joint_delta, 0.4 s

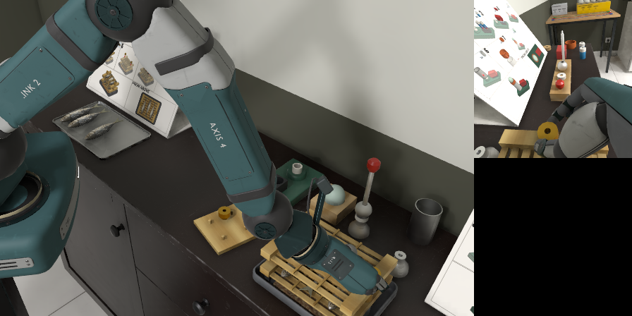R joints 17 41 116 -28 66, 651 -138 962, 60 39 -70, 44 -89 -12, 12, tips 15 29 124, 15 66 125, 7 45 63. Torso joints 708. Base. Camera 343 -625 1597, 12 79 -60, 99 -15 1

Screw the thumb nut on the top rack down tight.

R500523527390572488t502513496i502485495m500500500 B500500500
